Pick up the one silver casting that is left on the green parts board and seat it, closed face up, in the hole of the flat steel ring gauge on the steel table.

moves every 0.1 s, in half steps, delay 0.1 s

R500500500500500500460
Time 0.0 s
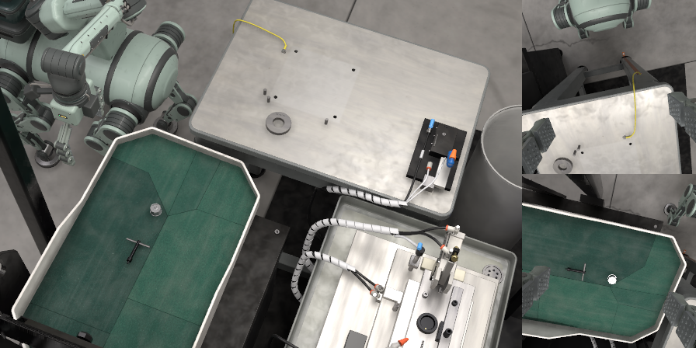C560 R430835465500600500535500594116e445812539 L487831595500600500535500594116e492809671

R506508499500500500460
R515520499500500500460e504496513
R529536498e506492524
R539550497500500500460e511494529
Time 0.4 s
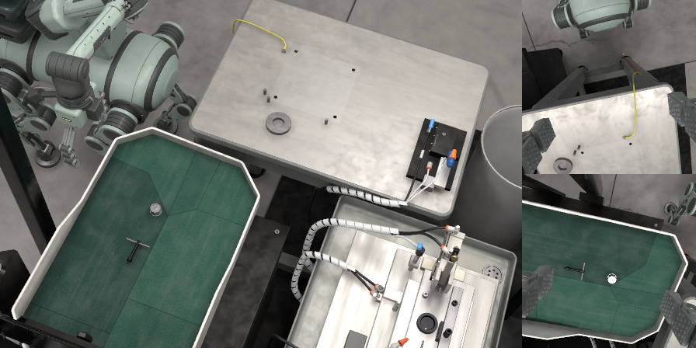C560 R432838464500600500535500594106e446812540 L487831595500600500535500594116e492809671

R549566497500500500460e515498527
R556576497500500500464e526514521
R556582497e536530515
R554584496e539536510
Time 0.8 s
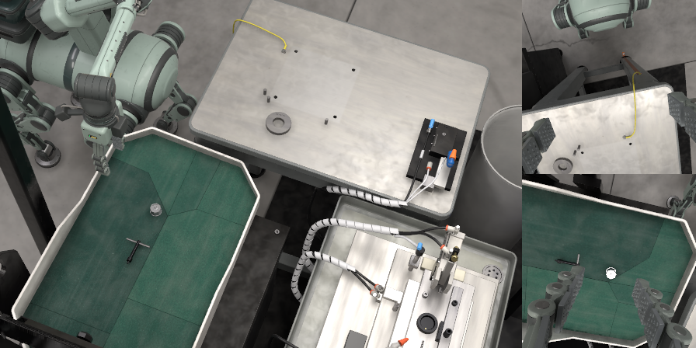C560 R443853464500600500535500593051e449813545 L486831595500600500535500594116e492809671

R552586496e537538509
R548588495
R545590497
R539590497
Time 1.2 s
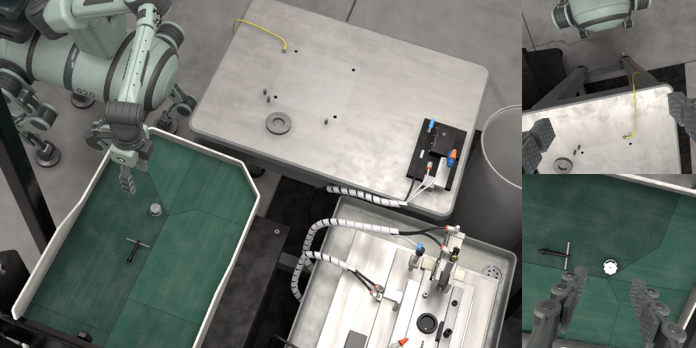C560 R453870463500600500536500593050e458821547 L486831595500600500535500594116e492809671

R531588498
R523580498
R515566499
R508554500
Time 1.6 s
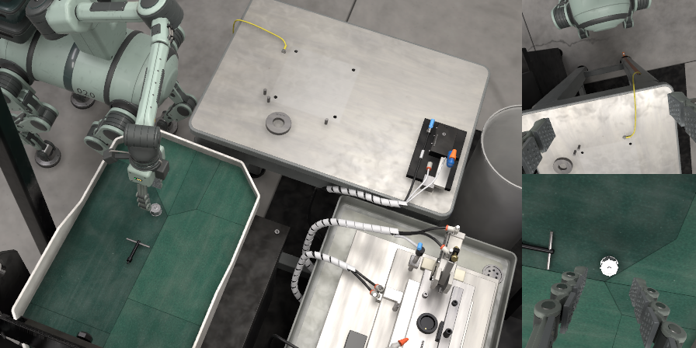C560 R460891462500600501536500593050e464831547 L487831595500600500535500594116e492809671

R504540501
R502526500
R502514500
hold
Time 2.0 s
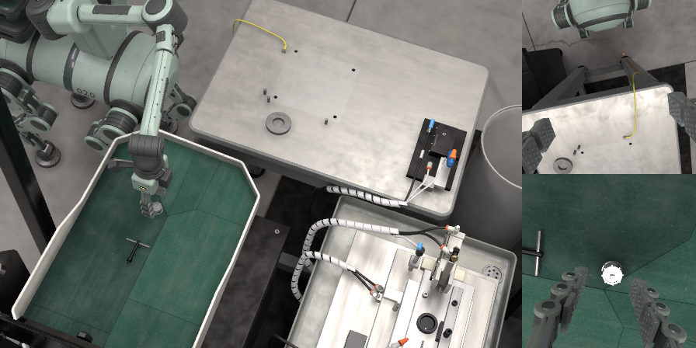C560 R461899462500600500535500593050e466835547 L487831595500600500535500594116e492809671

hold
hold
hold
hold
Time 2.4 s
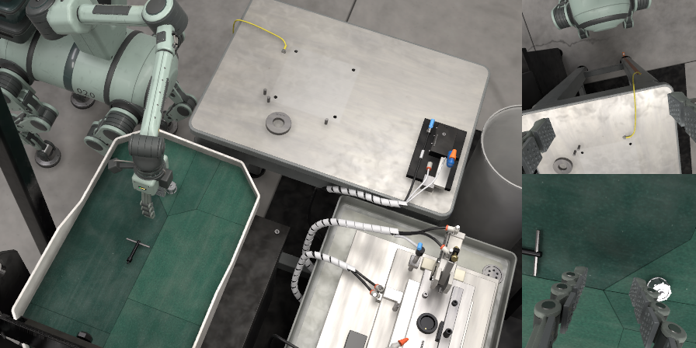C560 R461899462500600500535500594050e466835547 L487831595500600500535500594116e492809671

hold
R500500502
R508500514
R517500530
R525498548
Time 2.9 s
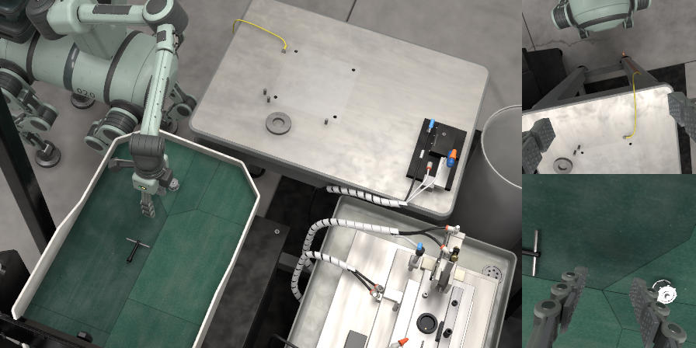C560 R462899464500600500536500593050e467835549 L486831595500600500535500594116e492809671

R531498559
R530498555
R524500545
R516502532
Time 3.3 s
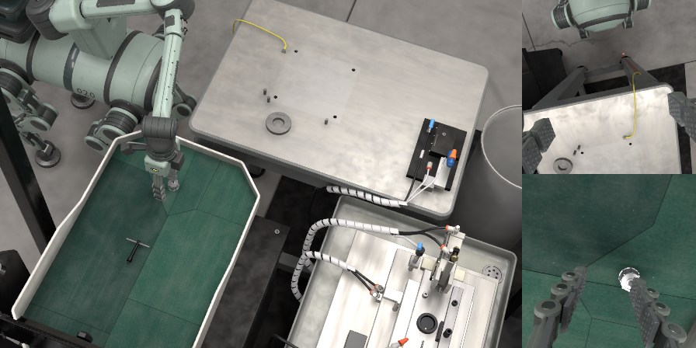C560 R468899475500600500536500593050e470836560 L487831595500600500535500594116e492809671

R512500521
hold
R502500502
hold
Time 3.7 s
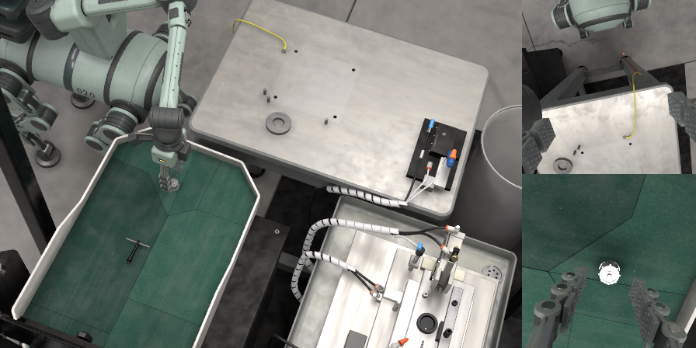C560 R471899480500600500535500594050e471836565 L487831595500600500535500594116e492809671

hold
R500514500
R500528500
R500526500
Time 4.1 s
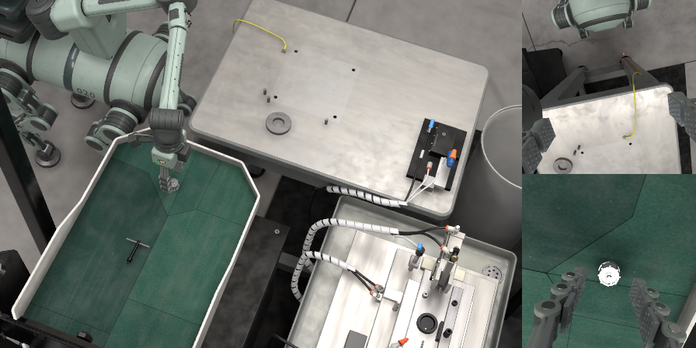C560 R471901480500600500536500593050e471837565 L486831595500600500535500594116e492809671

R500516500500500500460
R500508500500500500460
R500504500500500500460
hold
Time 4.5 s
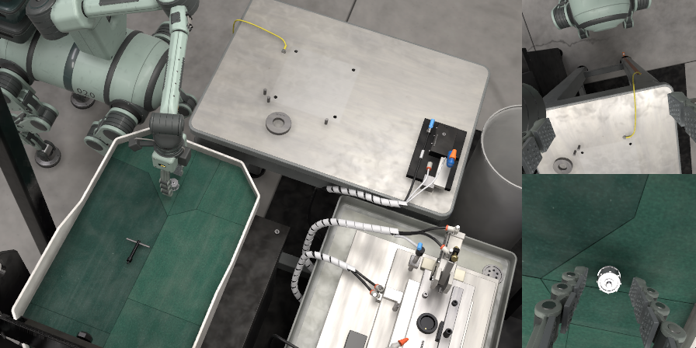C560 R471904480500600500536500593049e472839565 L486831595500600500535500594116e492809671

R500500500498500500460
R500500500498500500471
R500500500500500500500
hold
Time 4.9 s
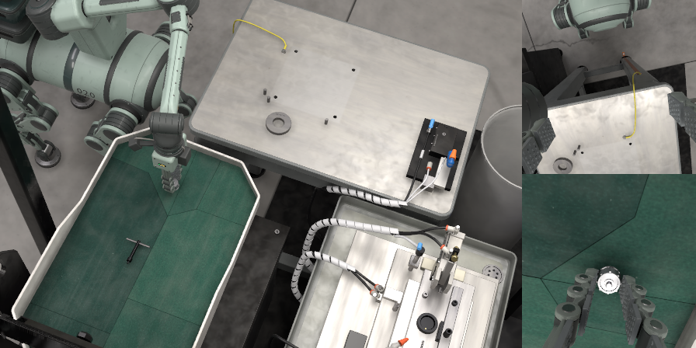C560 R471905480500600500536500593026e472839565 L487831595500600500535500594116e492809671

hold
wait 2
Re492482498
Re480456496
Re473444493
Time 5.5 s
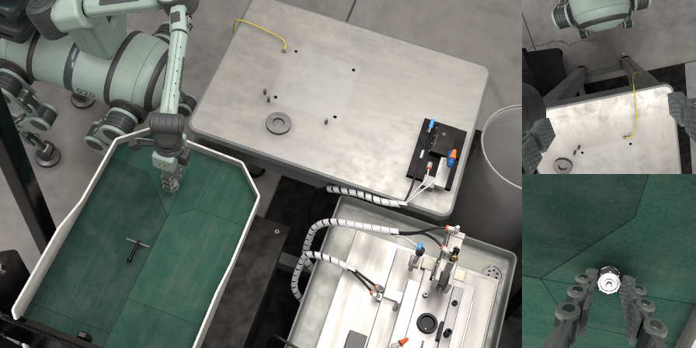C560 R471905480500600500536500593026e472837565 L487831595500600500535500594116e492809671

Re467442490
Re466444487
R500498500e466448487
R500484500500498500500e473462493
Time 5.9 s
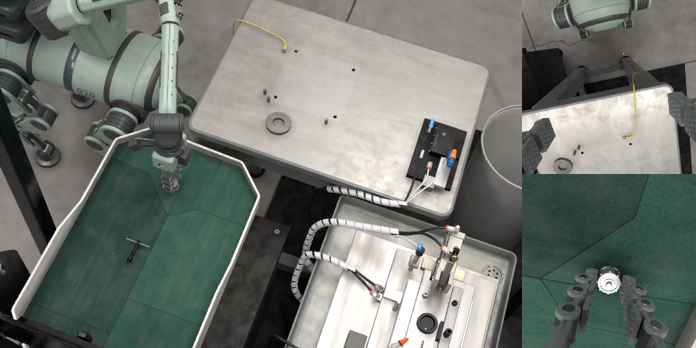C560 R471905480500600500536500593026e465825563 L487831595500600500535500594116e492809671

R504466503500496500500
R511446506500494500500
R518432510500492500500
R533426519500492500500
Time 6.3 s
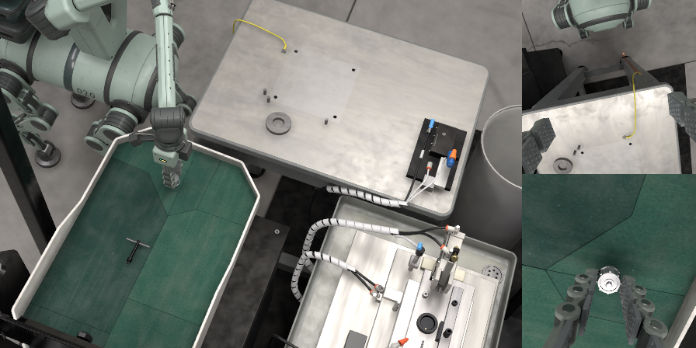C560 R472898481500600500533500594026e461819563 L487831595500600500535500594116e492809671

R549428530500492500500e491484525
R564440539500490500500e495488526
R573454543502490500500
R579468546502490500500
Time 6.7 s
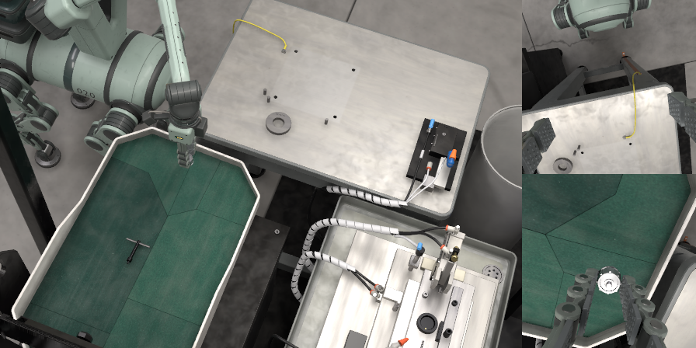C560 R482882487500600499526501596026e459816569 L486831595500600500535500594116e492809671

R584480549500490498500
R586488551500490498500
R584494551500490500500e510512510
R584500549500490498500e502502502
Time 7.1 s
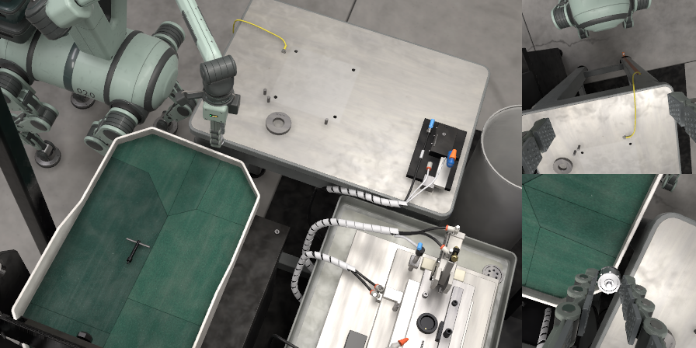C560 R500877497500600500519500598026e462819574 L486831595500600500535500594116e492809671

R586500549500490498500e501502494
R586502549500490498500e506508489
R582510549500490498500e509514485
R573518543502492498500e508514479
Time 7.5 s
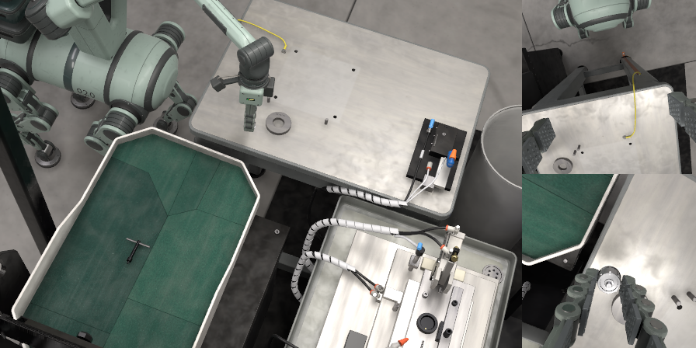C560 R519877508499600499511501599026e463820573 L486831595500600500535500594116e492809671

R563522535500492498500e510518480
R546526525500492498500e509514485
R531532518500492498500e506510489
R517526509500494498500e503506494
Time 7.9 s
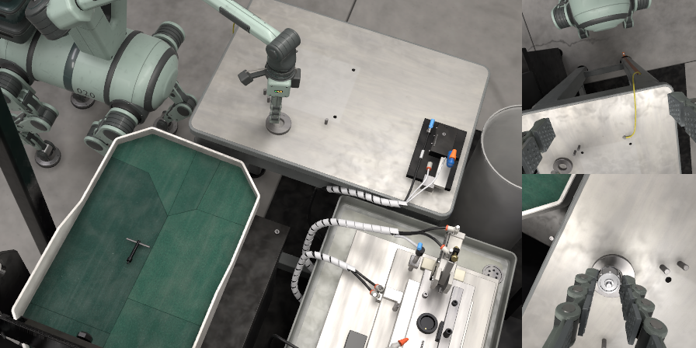C560 R532882517499600500505500600026e465824569 L487831595500600500535500594116e492809671

R507520503500496498500e502504500
hold
R500504500500498500500
hold
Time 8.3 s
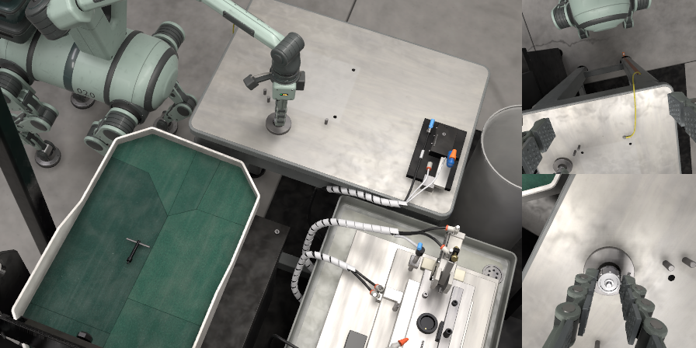C560 R535886518500600500502500600026e466825568 L487831595500600500535500594116e492809671

hold
hold
R500502500
R500506500
R500508500e497496495
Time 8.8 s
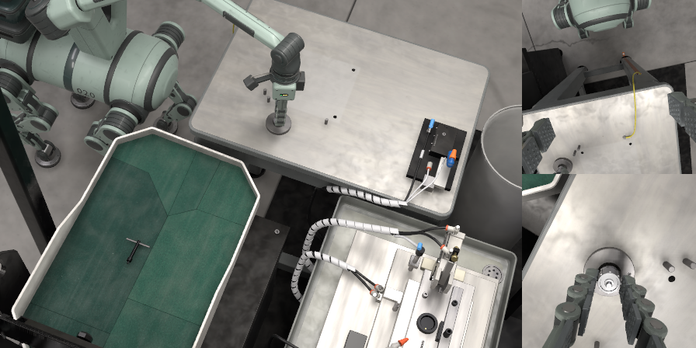C560 R535886518500600500501500600026e466825568 L487831595500600500535500594116e492809671

R500508500
R498506500
R500508500
R500508500
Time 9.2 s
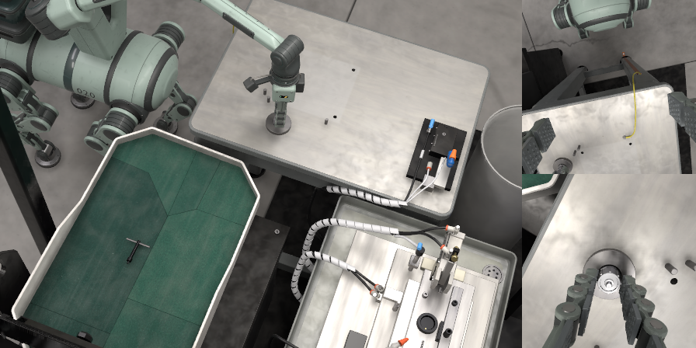C560 R535888518500600500501500600026e466825568 L487831595500600500535500594116e492809671

R500510500
R500510500
R500508500e499498496
R500506500e497496495
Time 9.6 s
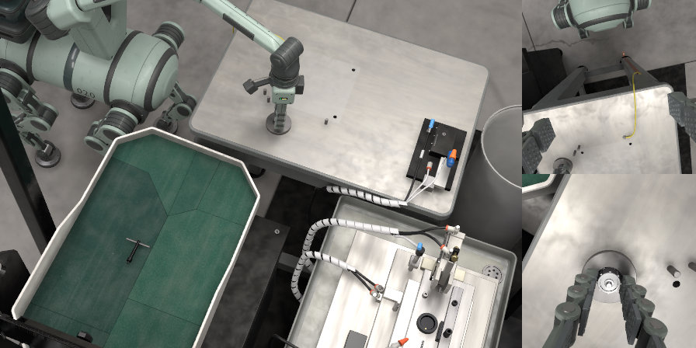C560 R535890518500600500501500600026e466825568 L487831595500600500535500594116e492809671

hold
hold
R500502500500500500517
hold
hold
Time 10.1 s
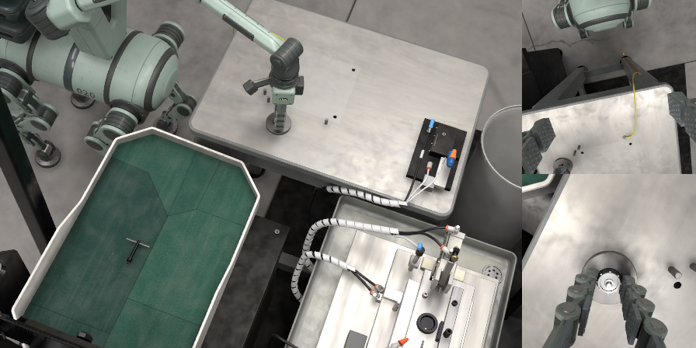C560 R535891518500600500501500600026e466825568 L486831595500600500535500594116e492809671

hold
hold
hold
R500496500
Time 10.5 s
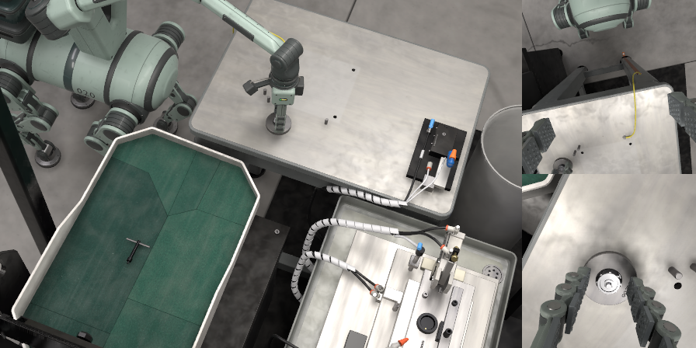C560 R535891518500600500501500600043e466825568 L487831595500600500535500594116e492809671

R498484500
R496466497e501500504
R485448493e497492507
R471438490e494484511
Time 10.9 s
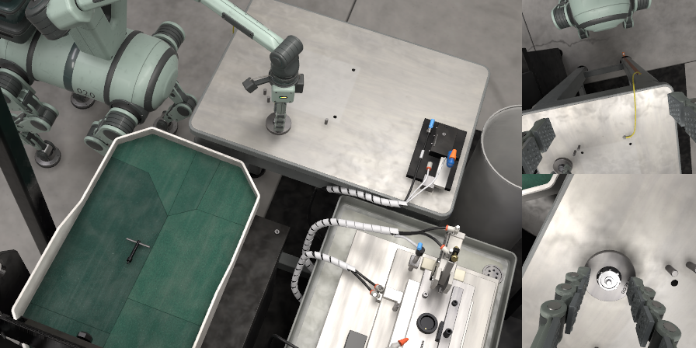C560 R534887517500600500501500600043e465825568 L487831595500600500535500594116e492809671

R460442484e493486517
R455454481e491484515
R461468482
R468478486
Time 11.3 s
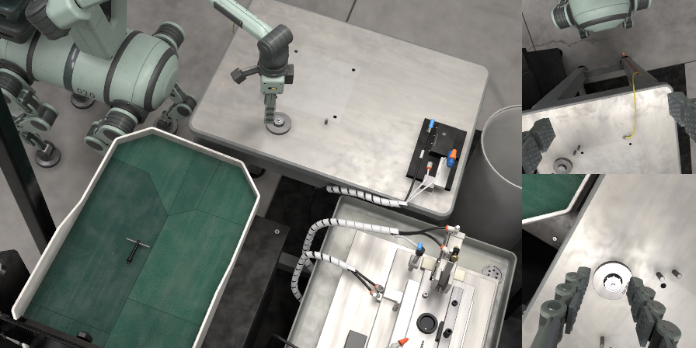C560 R526875514501600500501500600043e463821572 L487831595500600500535500594116e492809671

R483490493
hold
R500500500
hold
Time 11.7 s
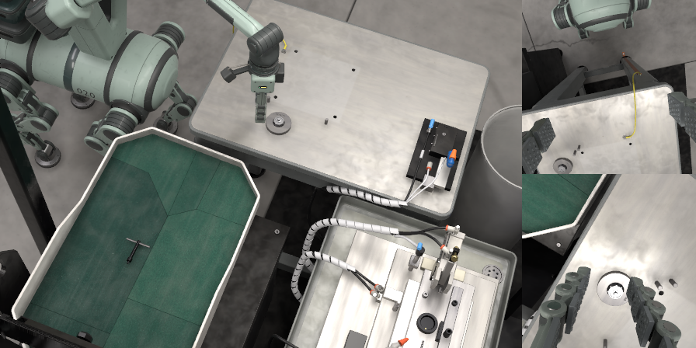C560 R522872512501600500501500600043e462819572 L486831595500600500535500594116e492809671

hold
R500502500
hold
hold
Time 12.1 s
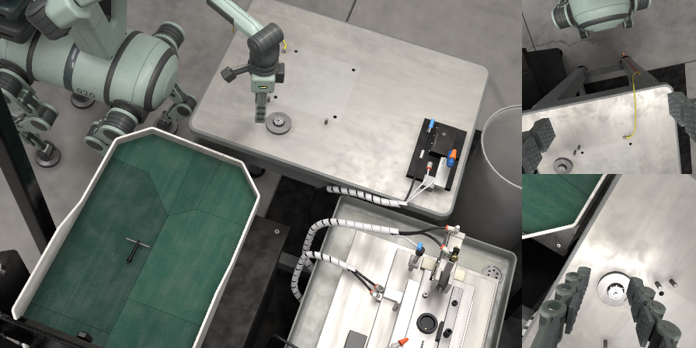C560 R522872512500600500501500600043e462819572 L487831595500600500535500594116e492809671

hold
hold
hold
hold
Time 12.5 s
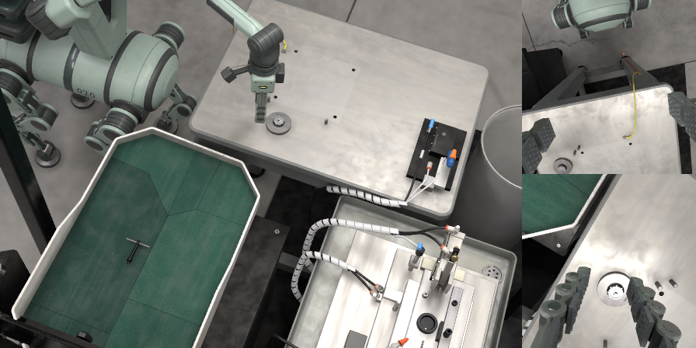C560 R522872512500600500501500600043e462819572 L487831595500600500535500594116e492809671

hold
hold
hold
hold
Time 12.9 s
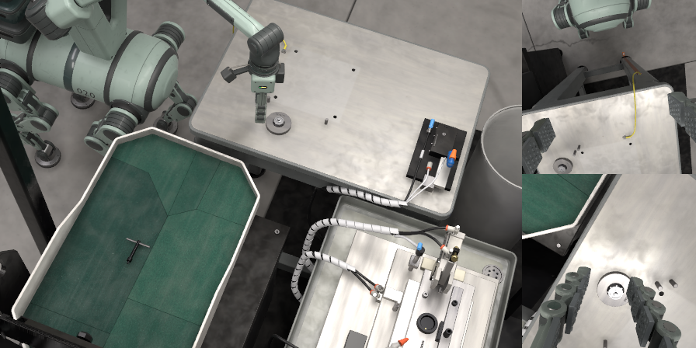C560 R522872512500600500501500600043e462819572 L487831595500600500535500594116e492809671

done
